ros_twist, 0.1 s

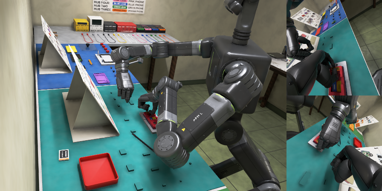R 446 -6 61, 0 -1 -100, -50 87 0, 0, tips 21 44 80, 18 48 125, 6 44 75, -10 40 66, -23 38 60. L 336 9 20, 0 0 -100, -76 65 -1, 0, tips 18 -36 106, 19 -58 108, 7 -43 74, -10 -40 66, -21 -39 59. Base. Camera 306 993 634, 6 -88 -47, -99 -13 12

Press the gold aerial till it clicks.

right_twist: {linear: {x: 0.000, y: 0.000, z: 0.000}, angular: {x: 0.00, y: 0.00, z: 0.00}}
right_gripper: {position: 0.000}
right_thumb: {thumb_x: 0.000, thumb_y: 0.000, thumb_z: 0.000}
right_index: {index_x: 0.000, index_y: 0.000, index_z: 0.000}
right_middle: {middle_x: 0.000, middle_y: 0.000, middle_z: 0.000}
right_ring: {ring_x: 0.000, ring_y: 0.000, ring_z: 0.000}
right_little: {little_x: 0.000, little_y: 0.000, little_z: 0.000}
left_twist: {linear: {x: 0.000, y: 0.002, z: 0.025}, angular: {x: 0.00, y: 0.00, z: 0.00}}
left_gripper: {position: 0.000}
left_thumb: {thumb_x: 0.000, thumb_y: 0.000, thumb_z: 0.000}
left_index: {index_x: 0.000, index_y: 0.000, index_z: 0.000}
left_middle: {middle_x: 0.000, middle_y: 0.000, middle_z: 0.000}
left_ring: {ring_x: 0.000, ring_y: 0.000, ring_z: 0.000}
left_little: {little_x: 0.000, little_y: 0.000, little_z: 0.000}
cmd_vel: {linear: {x: 0.000, y: 0.000}, angular: {z: 0.00}}
